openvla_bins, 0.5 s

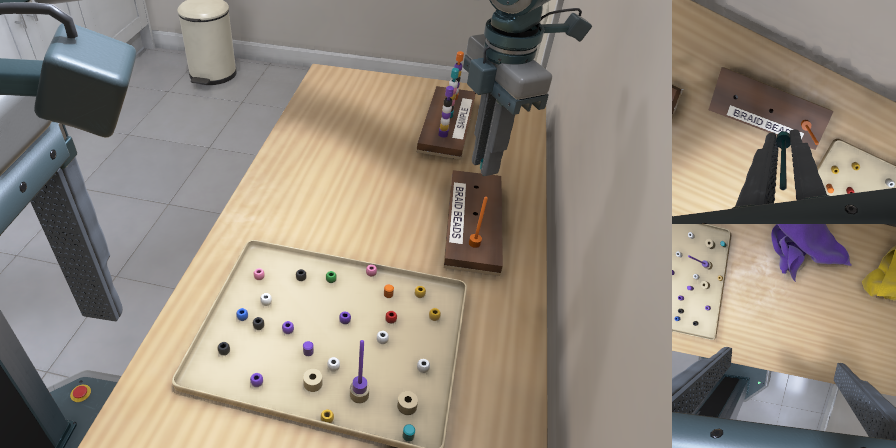R -162 95 319, 0 74 68, -18 66 -72, 128. L 216 -91 850, 0 74 67, 32 64 -70, 16. Base. Camera 655, 0 -74 -68

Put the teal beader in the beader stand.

128 128 128 128 128 128 255 135 152 169 129 129 130 1 128 128 128
